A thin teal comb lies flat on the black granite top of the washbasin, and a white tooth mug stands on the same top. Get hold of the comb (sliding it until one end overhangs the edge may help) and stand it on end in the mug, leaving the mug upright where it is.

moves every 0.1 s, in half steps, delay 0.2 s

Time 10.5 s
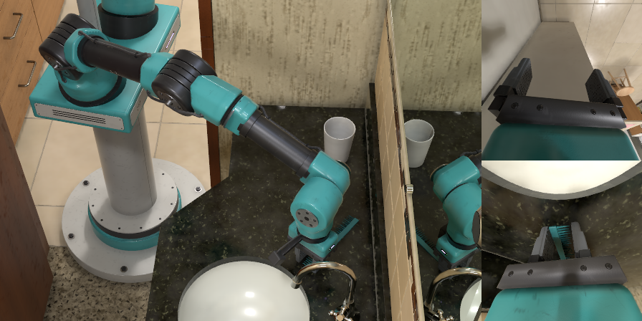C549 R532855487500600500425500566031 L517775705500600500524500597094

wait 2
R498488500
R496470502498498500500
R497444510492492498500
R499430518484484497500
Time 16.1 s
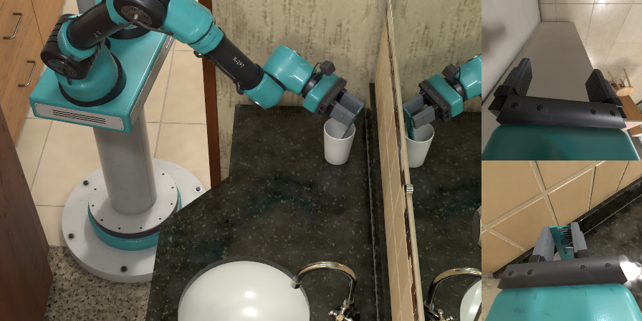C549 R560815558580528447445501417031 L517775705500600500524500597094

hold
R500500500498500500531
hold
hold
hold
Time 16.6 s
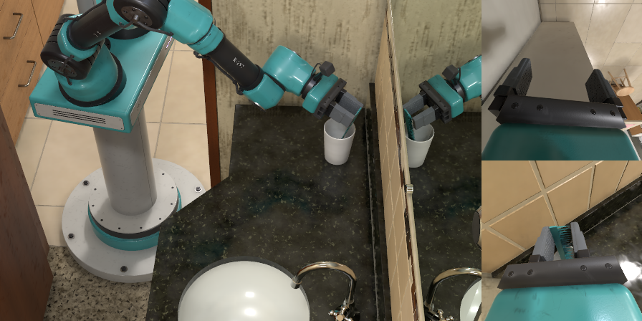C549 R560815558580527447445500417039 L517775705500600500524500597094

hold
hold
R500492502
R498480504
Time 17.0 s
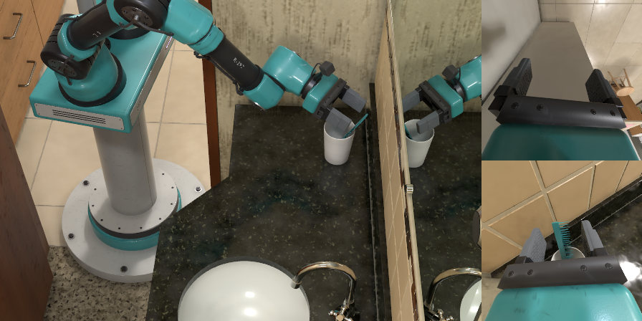C549 R560815558580527447445500417062 L517775705500600500524500597094

R494460504
R492440504
R492428504
R494426504
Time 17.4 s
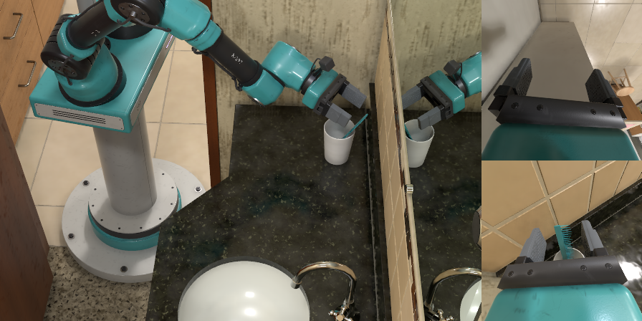C549 R559809559580527447445500417062 L517775705500600500524500597094

R496438502
R498456502
R498478500
hold
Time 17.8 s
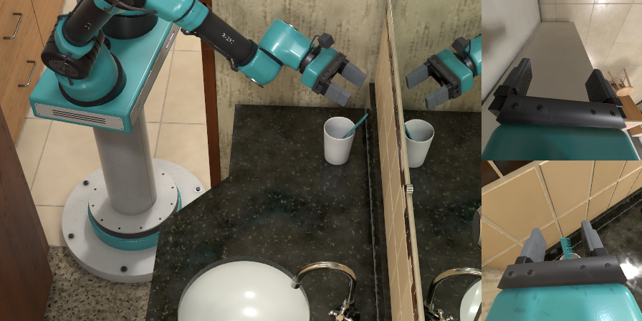C549 R558795560580527447445500417062 L517775705500600500524500597094

hold
hold
hold
hold
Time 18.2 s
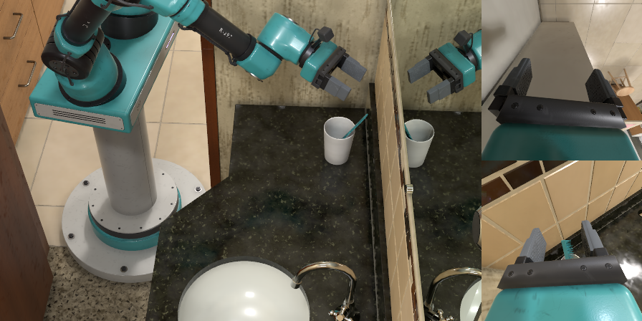C549 R557793560580527447445500417062 L517775705500600500524500597094

hold
hold
hold
hold
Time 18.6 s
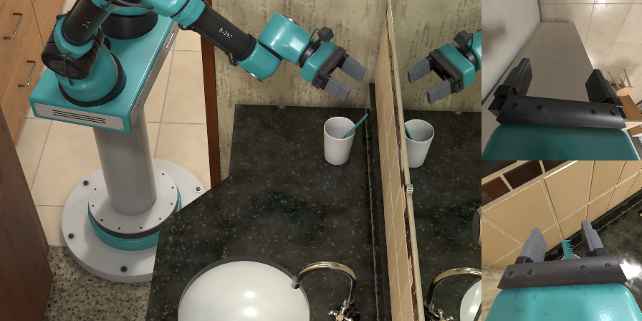C549 R558793560580527447445500417062 L517775705500600500524500597094

hold
hold
hold
hold
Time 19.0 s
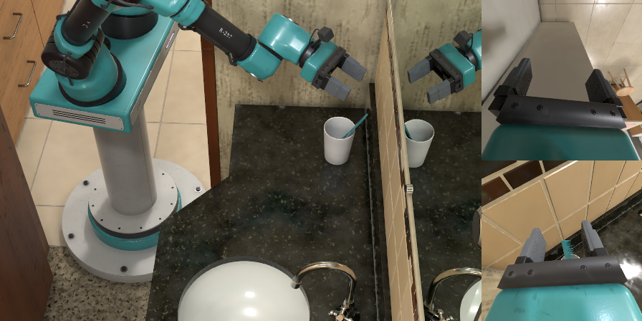C549 R558793560580527447445500417062 L517775705500600500524500597094

done
